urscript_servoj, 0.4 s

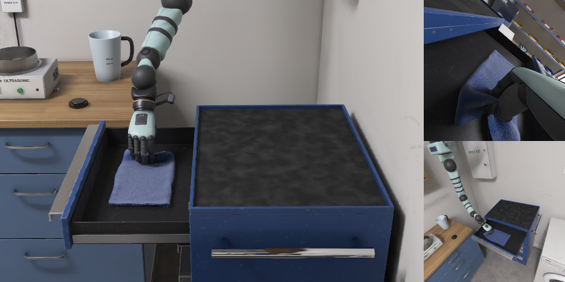R joints 22 -9 74 -16 -30 -10, 360 -62 876, 0 0 -100, 100 0 0, 10, tips 15 33 124, 21 57 127, 5 60 126, -12 61 124, -31 60 111. Torso joints 582. Base. Camera 1953 145 1710, -90 -1 -44, -1 100 -1
servoj([0.3881, -0.1513, 1.2957, -0.2728, -0.5169, -0.1780])
rq_move(228)
set_thumb([0.015, 0.033, 0.124])
set_index([0.021, 0.057, 0.127])
set_middle([0.005, 0.060, 0.126])
set_ring([-0.012, 0.061, 0.124])
set_little([-0.031, 0.060, 0.111])
set_torso([0.582])
set_base([0.000, 0.000, 0.0000])

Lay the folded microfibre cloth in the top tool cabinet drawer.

servoj([0.3888, -0.1505, 1.2936, -0.2736, -0.5156, -0.1788])
rq_move(87)
set_thumb([0.015, 0.004, 0.123])
set_index([0.024, 0.082, 0.125])
set_middle([0.005, 0.083, 0.125])
set_ring([-0.014, 0.082, 0.122])
set_little([-0.036, 0.082, 0.110])
